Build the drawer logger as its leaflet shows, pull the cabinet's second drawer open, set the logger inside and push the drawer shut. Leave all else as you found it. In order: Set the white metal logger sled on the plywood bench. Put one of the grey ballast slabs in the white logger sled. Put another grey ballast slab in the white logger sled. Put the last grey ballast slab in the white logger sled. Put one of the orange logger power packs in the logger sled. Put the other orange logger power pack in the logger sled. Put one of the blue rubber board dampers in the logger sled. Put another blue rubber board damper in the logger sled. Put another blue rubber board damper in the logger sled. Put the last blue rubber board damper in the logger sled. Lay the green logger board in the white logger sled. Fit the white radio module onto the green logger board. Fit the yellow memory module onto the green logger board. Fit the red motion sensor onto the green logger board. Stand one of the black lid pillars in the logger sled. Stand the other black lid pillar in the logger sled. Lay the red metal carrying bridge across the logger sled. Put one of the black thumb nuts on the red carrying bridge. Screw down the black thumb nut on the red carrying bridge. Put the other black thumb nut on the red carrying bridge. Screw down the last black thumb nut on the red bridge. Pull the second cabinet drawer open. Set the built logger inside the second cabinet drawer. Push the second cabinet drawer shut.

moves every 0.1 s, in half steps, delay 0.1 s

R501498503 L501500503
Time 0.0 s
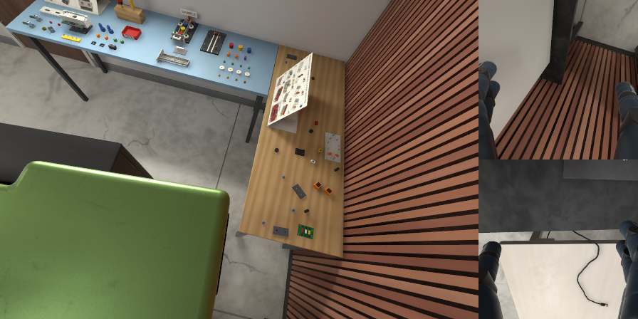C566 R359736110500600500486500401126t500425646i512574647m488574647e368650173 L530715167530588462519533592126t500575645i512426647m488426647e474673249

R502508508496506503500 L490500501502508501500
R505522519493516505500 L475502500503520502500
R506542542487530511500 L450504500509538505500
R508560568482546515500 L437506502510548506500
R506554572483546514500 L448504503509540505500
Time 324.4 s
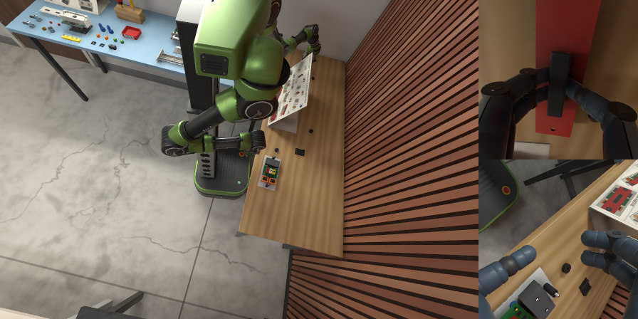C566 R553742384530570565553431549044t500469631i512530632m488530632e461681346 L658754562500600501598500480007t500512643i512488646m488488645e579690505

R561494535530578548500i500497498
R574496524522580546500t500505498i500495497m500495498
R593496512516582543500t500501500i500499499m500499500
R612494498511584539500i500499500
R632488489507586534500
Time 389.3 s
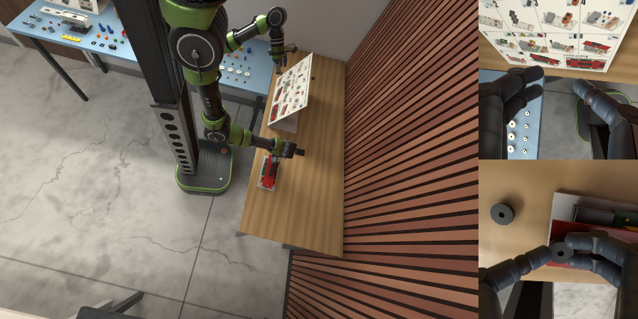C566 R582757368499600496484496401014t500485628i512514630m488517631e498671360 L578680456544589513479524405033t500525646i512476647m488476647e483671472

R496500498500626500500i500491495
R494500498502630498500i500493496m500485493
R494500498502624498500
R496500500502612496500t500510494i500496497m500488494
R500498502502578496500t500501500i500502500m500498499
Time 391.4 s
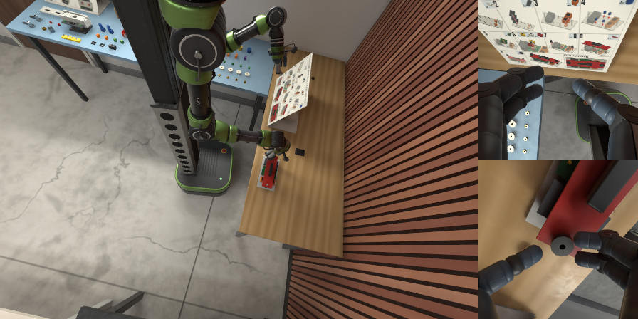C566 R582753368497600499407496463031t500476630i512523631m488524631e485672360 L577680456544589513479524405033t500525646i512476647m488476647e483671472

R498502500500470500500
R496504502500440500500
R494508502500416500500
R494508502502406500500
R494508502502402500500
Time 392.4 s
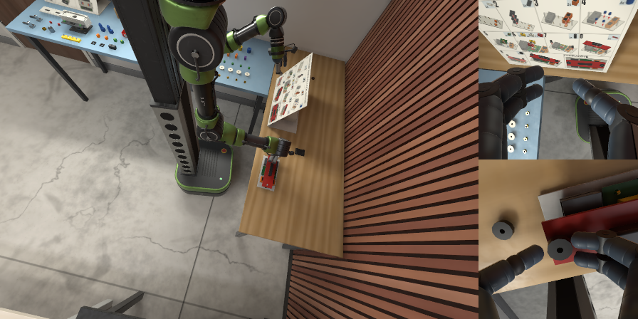C566 R581756369499600496462496407025t500478630i512520630m488521631e493672360 L578680456544589513479524405033t500525646i512476647m488476647e483671472

Rt500509495i500494497m500494497
Rt500513492i500491495m500492496
Rt500514492i500489495m500490496
R498500500500506500500i500489495m500491496
R498500500500530500500t500508495i500490495m500492496
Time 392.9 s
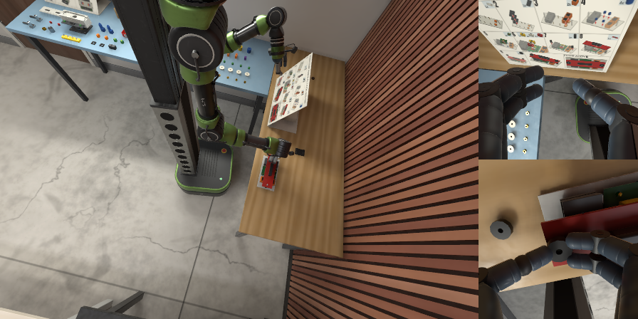C566 R581757368499600497463497407013t500486626i512516630m488516629e494672360 L577680456544589513479524405033t500525646i512476647m488476647e483671472

R498502498500560500500t500506497i500492496m500494497
R498502498500582500500t500507497i500491495m500492496
R498502500500594500500t500508497i500491495m500490495
R496504500500598500500t500509496i500490494m500488494
R494504500500596500500t500507498i500492496m500490495
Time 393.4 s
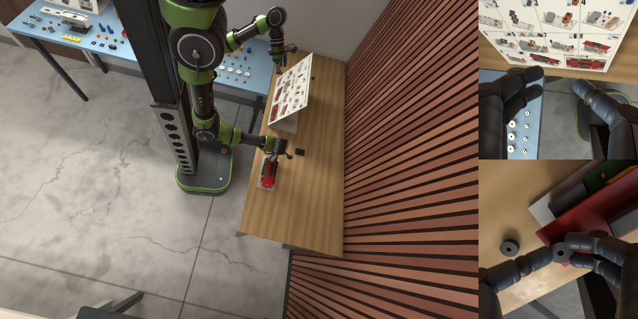C566 R582756368497600497423496436013t500486625i512514630m488518631e488672360 L578680456544589513479524405033t500525646i512476647m488476647e483671472

R494504502500570500500t500502499i500499498m500496498
R494504504500542500500t500499500i500504501m500500499
Rt500497501i500506501m500501500
R492504505500508500500t500495501i500507501m500502499
Rt500494502i500508502m500503500
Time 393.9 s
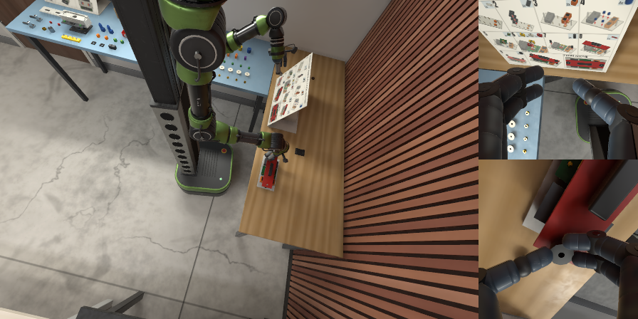C566 R582756367496600499407496463016t500485625i512513628m488521631e486672360 L577680456544589513479524405033t500525646i512476647m488476647e483671472

Rt500492503i500512502m500503500
Rt500494503i500513503
Rt500496503i500507501m500501500
R500494500i500501500m500499500
R500490500t500499501i500498500m500499500
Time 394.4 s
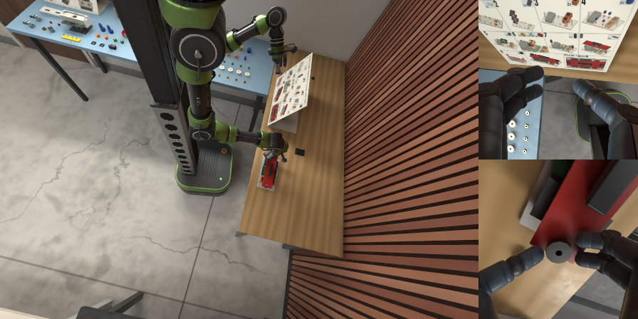C566 R581757368496600499407496463031t500477629i512525631m488524631e485672360 L577680456544589513479524405033t500525646i512476647m488476647e483671472

R500480500
R498474500
R498476502
hold
hold
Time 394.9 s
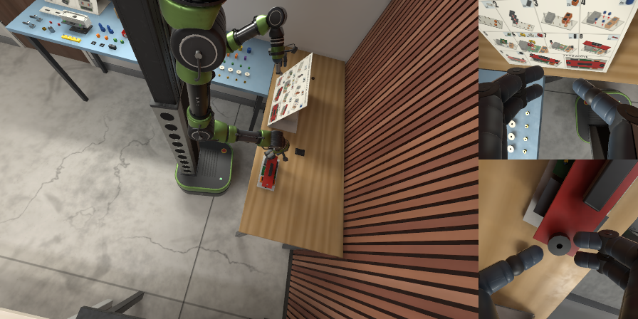C566 R581753368496600499407496463030t500476629i512523631m488523631e484672360 L577680456544589513479524405033t500525646i512476647m488476647e483671472

hold
hold
R481492493496488502500t500495500i500504500m500504500
R461482487490474505500
R436470479482456507500
R424460472477440508500t500499500
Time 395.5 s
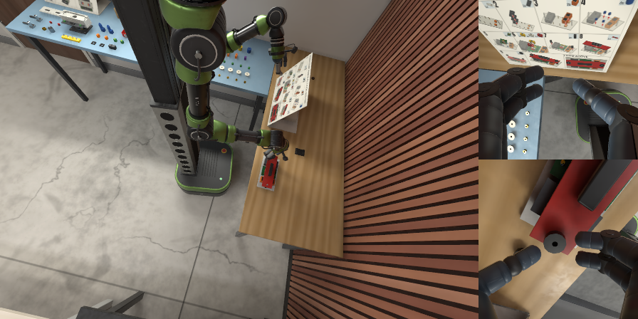C566 R578751367495600495410493456037t500472629i512526631m488526631e480671360 L578680456544589513479524405033t500525646i512476647m488476647e483671472

R425456467470426506500
R437456465468418504500
R457458465466414501500
R476460468466414497500
R492464473465412493500
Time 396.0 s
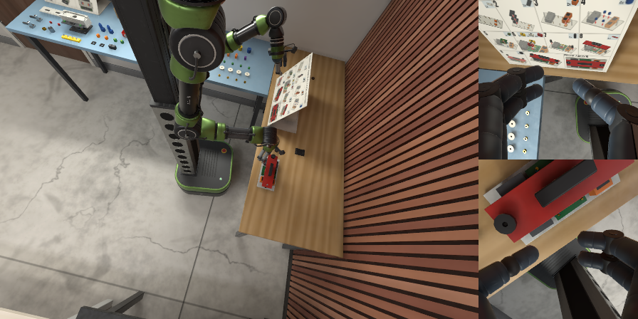C566 R566744361499597475439480423038t500472629i512527631m488527631e471670360 L577680456544589513479524405033t500525646i512476647m488476647e483671472

R504468478465412491500
R517472485463412489500
R525474490463414489500
R532476498465414489500
R538478501465414489500
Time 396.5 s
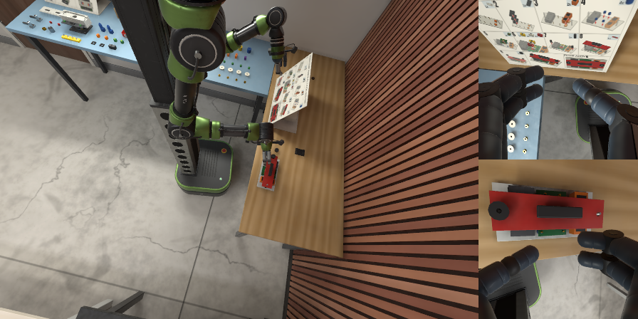C566 R568737356526587459490460409038t500472629i512527631m488527631e466669360 L577680456544589513479524405033t500525646i512476647m488476647e483671472

R543480509465412489500
R545482517465412489500
R546486523465412489500
R546488527465414489500
R545492533465414489500
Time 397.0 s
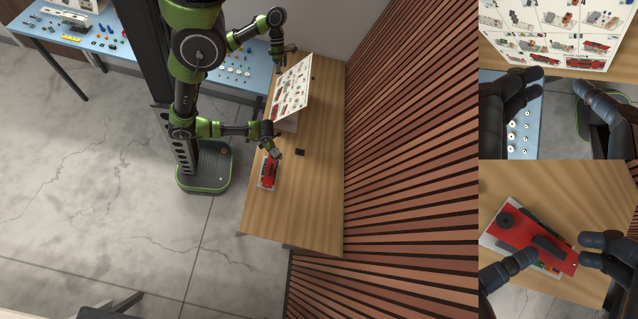C566 R577733358557574465537439430038t500472629i512527631m488527631e466669359 L577680456544589513479524405033t500525646i512476647m488476647e483671472

R543496537465412491500
R539500543465412493500
R538502547465412493500
R532504550464414495500
R528508552464414495500
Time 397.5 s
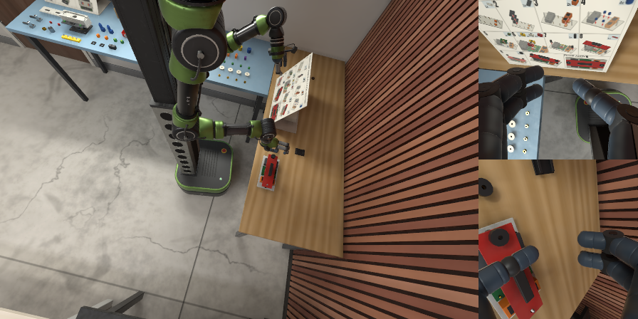C566 R587732367577564493562423484038t500472629i512527631m488527631e471670358 L577680456544589513479524405033t500525646i512476647m488476647e483671472

R524512552464414497500
R518518553462412499500
R514520551462414501500
R510524549460414501500
R507526546460414503500
